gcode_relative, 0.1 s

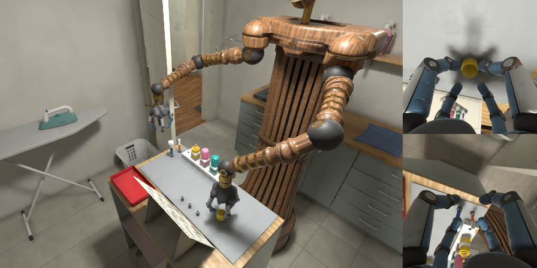R 539 -597 193, 0 0 -100, -92 40 0, 62, tips 0 -41 179, 41 0 178, 0 41 179, -41 0 179. L 646 95 83, 0 0 -100, -89 47 0, 59, tips 0 39 179, 40 0 179, 0 -40 179, -40 0 179. Base. Camera 1236 554 1058, -56 -60 -57, -74 67 2

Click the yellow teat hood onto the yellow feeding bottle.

T2 G91 G1 X0.6 Y0.6 Z-10.0 A0.0 B0.0 C0.0 S59.8
